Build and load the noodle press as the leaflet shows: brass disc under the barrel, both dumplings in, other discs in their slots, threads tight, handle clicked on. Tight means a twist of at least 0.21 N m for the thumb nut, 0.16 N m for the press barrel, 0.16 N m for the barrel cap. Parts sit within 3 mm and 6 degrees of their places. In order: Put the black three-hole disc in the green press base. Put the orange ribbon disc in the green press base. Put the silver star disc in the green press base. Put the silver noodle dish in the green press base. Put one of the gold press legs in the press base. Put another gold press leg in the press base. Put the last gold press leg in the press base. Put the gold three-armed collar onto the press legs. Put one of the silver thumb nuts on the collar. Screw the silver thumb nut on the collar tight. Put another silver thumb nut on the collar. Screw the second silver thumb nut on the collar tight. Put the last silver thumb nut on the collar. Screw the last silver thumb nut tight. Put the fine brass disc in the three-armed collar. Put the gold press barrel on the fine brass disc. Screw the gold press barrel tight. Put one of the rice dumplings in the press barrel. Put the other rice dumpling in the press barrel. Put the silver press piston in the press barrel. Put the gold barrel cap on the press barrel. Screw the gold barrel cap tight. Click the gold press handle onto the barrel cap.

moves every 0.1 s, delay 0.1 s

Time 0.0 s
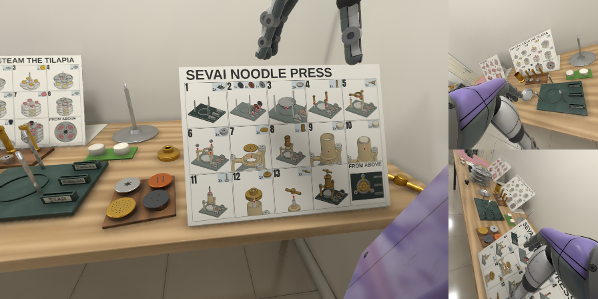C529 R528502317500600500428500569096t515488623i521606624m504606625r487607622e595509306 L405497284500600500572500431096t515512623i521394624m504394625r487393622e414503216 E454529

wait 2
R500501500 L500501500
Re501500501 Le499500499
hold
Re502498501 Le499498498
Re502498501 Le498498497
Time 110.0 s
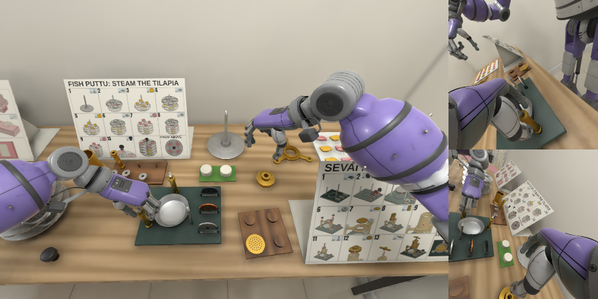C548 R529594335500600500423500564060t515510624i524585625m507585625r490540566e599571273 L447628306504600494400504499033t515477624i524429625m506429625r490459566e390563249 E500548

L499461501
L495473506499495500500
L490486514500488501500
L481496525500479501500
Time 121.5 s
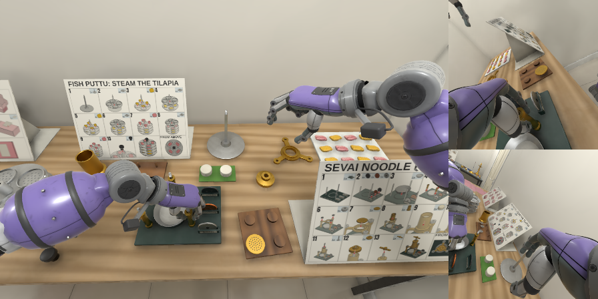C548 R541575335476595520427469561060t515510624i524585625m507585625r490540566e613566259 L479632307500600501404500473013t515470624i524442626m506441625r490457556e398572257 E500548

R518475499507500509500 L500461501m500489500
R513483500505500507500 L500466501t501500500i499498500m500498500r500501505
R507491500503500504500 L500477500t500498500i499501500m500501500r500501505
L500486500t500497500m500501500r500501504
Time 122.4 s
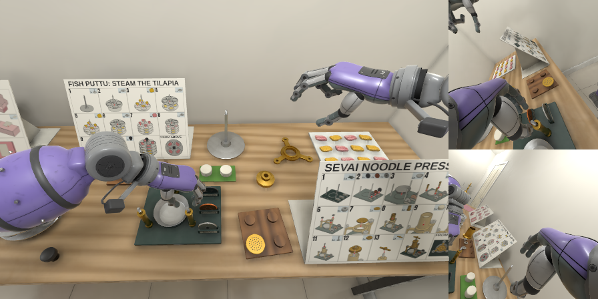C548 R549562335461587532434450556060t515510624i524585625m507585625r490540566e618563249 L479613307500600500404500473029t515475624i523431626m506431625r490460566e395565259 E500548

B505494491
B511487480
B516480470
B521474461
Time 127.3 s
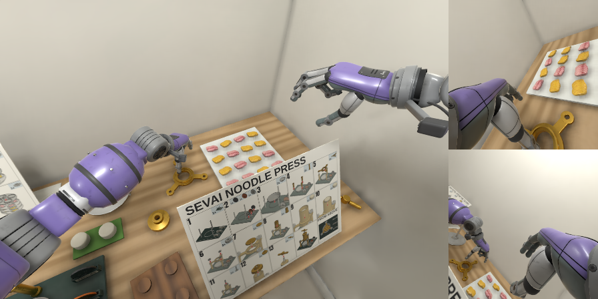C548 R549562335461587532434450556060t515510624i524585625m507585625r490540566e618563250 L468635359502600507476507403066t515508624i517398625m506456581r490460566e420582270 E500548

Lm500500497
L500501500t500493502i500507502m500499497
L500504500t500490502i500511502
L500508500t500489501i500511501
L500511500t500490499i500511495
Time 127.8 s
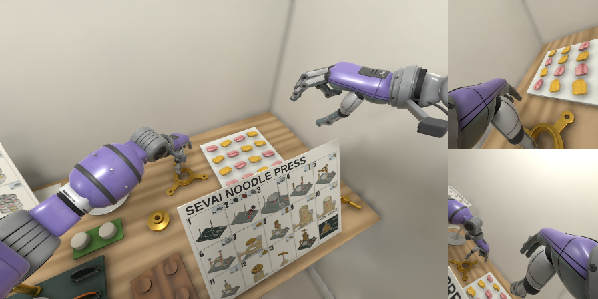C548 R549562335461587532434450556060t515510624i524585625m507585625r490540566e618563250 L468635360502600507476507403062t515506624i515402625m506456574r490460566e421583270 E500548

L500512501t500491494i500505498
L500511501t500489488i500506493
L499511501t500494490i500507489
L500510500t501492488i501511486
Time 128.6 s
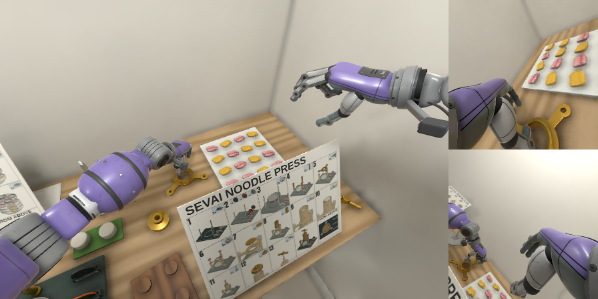C548 R549562335461587532434450556060t515510624i524585625m507585625r490540566e618563250 L468644360502600507476507403025t516482607i516427608m506456574r490460566e424585269 E500548

L499507500t500498500i500503500m501500500r500500501
L500507500t500497499m500500501r500500501
L501508500t500498500m500500501
L501513500t500499499i500502499
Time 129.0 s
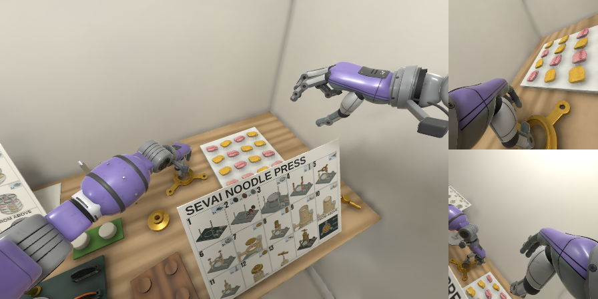C548 R549562335461587532434450556060t515510624i524585625m507585625r490540566e618563250 L467647360501600507476507403019t516478606i517431608m507456574r490460566e425585269 E500548

L500517499t501497499i501504498m500500498r500500498
L499517499t501500500i500499500m499500500r500500499
L499513500t500500501m500500501r500500501
L500507500t500500501m500500501r500500501
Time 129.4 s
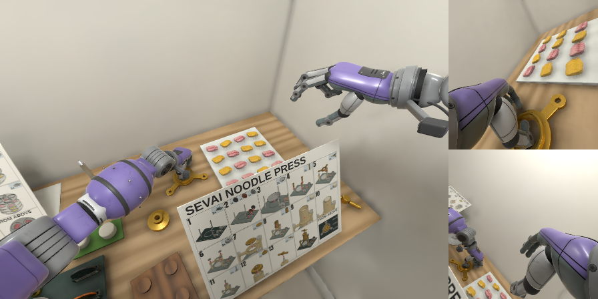C548 R549562335461587532434450556060t515510624i524585625m507585625r490540566e618563250 L467653360501600507476507403016t517475606i517432607m506456574r490460565e428587269 E500548

hold
hold
hold
Lt501499501i500502500
Lt501496501i501505500
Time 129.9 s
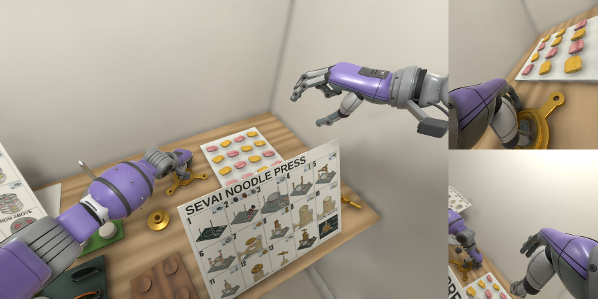C548 R549562335461587532434450556060t515510624i524585625m507585625r490540566e618563250 L467654360501600507475507403016t517475606i517430607m506456574r490460566e428587269 E500548

hold
Li501505500
Li500505500
Lt501498501i500505500
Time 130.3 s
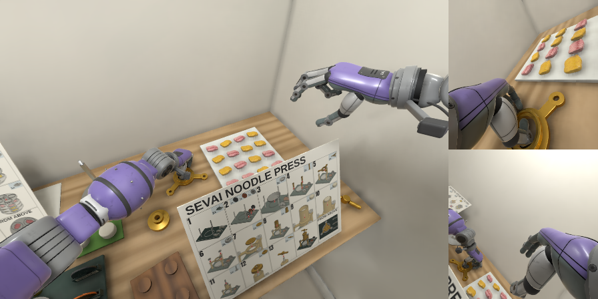C548 R549562335461587532434450556060t515510624i524585625m507585625r490540566e618563250 L467654360501600507476507403010t517471606i518436608m506456574r490460566e428587269 E500548

Lt500498501i500505500
Lt500497501i500505500
Lt500496501i500499500
Lt501498499i501503498
L499503500t501491496i502510494m500500498r500500498
Lt502485492i503517490m500500497r500500497
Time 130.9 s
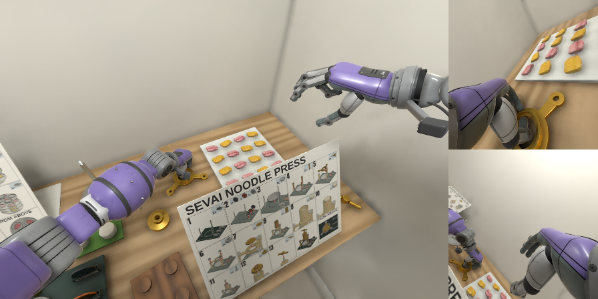C548 R549562335461587532434450556060t515510624i524585625m507585625r490540566e618563250 L467654360501600507476507403005t517468605i518440608m506456574r490460566e428587269 E500548

Lt502483492i503518489m500500497r500500497
Lt502482491i503519488m500500497r500500497
Li503519488m500500497r500500497
Lm500500497r500500497
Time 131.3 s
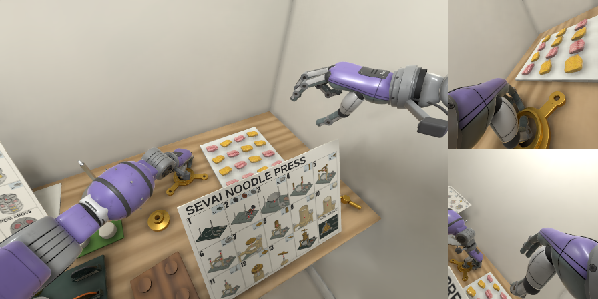C548 R549562335461587532434450556060t515510624i524585625m507585625r490540566e618563250 L467654360501600507476507403004t518468606i520440608m506456570r490460562e428587269 E500548

Lm500500497r500499497
L499502501
L499496501m500500497r500499497
L499487500500501500500
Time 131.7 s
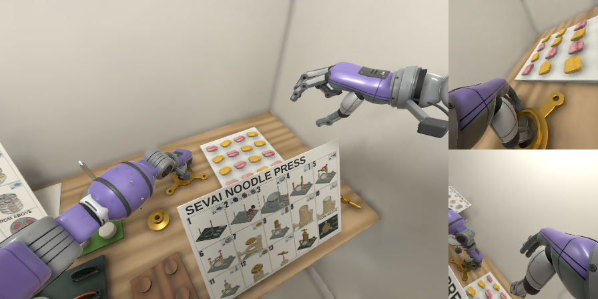C548 R549562335461587532434450556060t515510624i524585625m507585625r490540566e618563250 L467654360501600507475507403004t517468606i518440608m506456566r490459558e428587269 E500548

L499474497500503500500e483491500
L498464493500505500500t502482488m500499498r500499499
L495460486499510500500
L493462479498515500500
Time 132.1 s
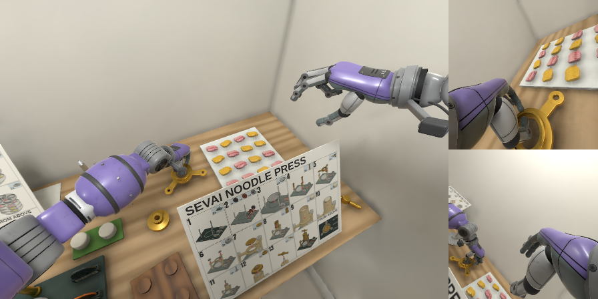C548 R549562335461586532434450556060t515510624i524585625m507585625r490540566e618563249 L467643357501600507470507405005t518468607i518441609m506456564r490458556e422584268 E500548

L491463475497518501500
L491465474497519501500
L491464474497519501500
L491465473497518501500
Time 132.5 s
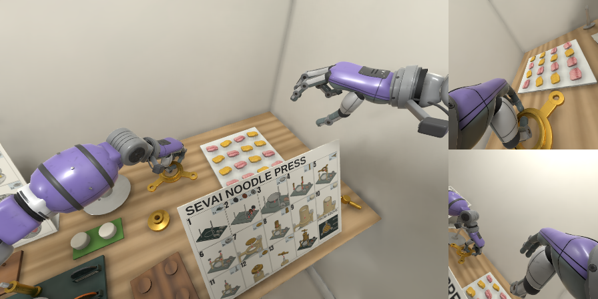C548 R549562335461587532434450556060t515510624i524585625m507585625r490540566e618563249 L463629347501600504447504415005t518468607i518441609m506455563r490457556e408576265 E500548

L492466475497518501500
L492467477497517501500
L494474482498513501500
L495481486498510501500
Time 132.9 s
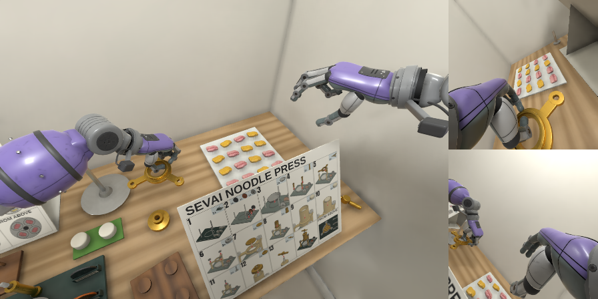C548 R549562335461587532434450556060t515510624i524585625m507585625r490540566e618563249 L460615336500600502427501431005t518468607i518441609m506455563r490457556e396565261 E500548

L497489492
L499494498499502500500
hold
hold
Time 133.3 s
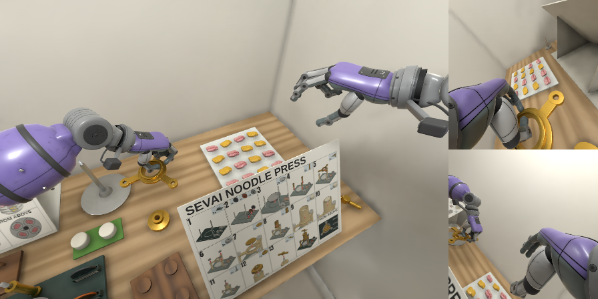C548 R549562335461587532434450556060t515510624i524585625m507585625r490540566e618563249 L459612334500600501424500435005t518468607i518441609m506455563r490457556e395563261 E500548

hold
B497503505
B492508514
B486515525
B481521535
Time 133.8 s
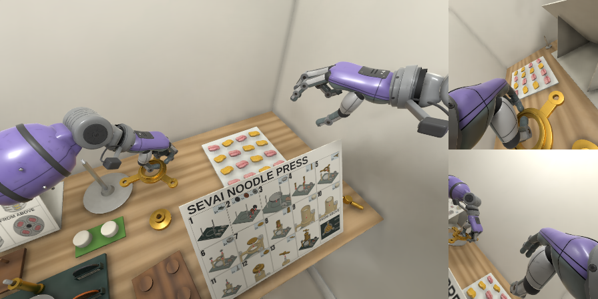C548 R549563335461587532434450556060t515510624i524585625m507585625r490540566e616563249 L459612334500600500424500435005t518468607i518441609m506455563r490457556e393563258 E500548

B476527543
B472530550
L500499499 B469532555
B467533557
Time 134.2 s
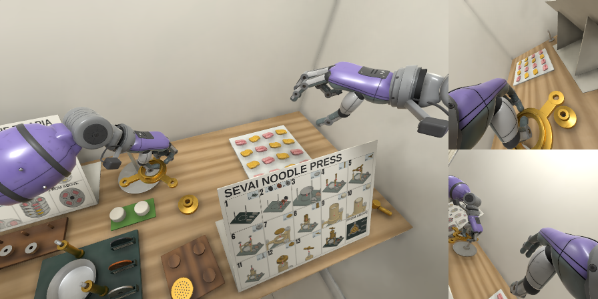C548 R549563335461587532434450556060t515510624i524585625m507585625r490540566e618563249 L459612334500600500424500435005t518468607i518441609m506455563r490457556e395563260 E500548

B467534558
B467534558
B470531554
B474527546
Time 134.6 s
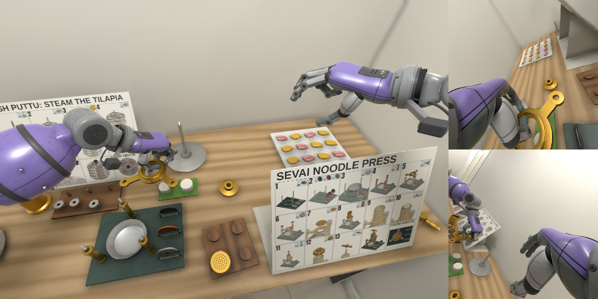C548 R549562335462587532434450556060t515510624i524585625m507585625r490540566e617563250 L459613334500600500424500435005t518468607i518441609m506455563r490457556e393563257 E500548

B478523539
B484517529
B490511519
B496505509
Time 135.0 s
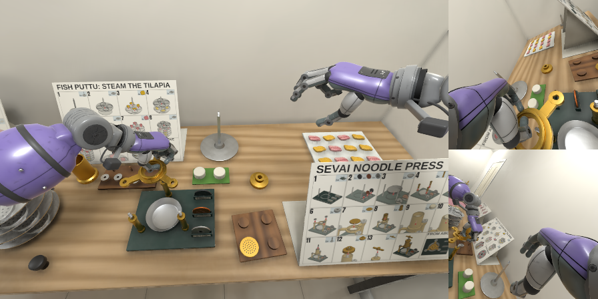C548 R549562335462587532434450556060t515510624i524585625m507585625r490540566e618563250 L459612334500600501424501435005t518468607i518441609m506455563r490457556e395563260 E500548

hold
L502499501499500501500
hold
L499498499
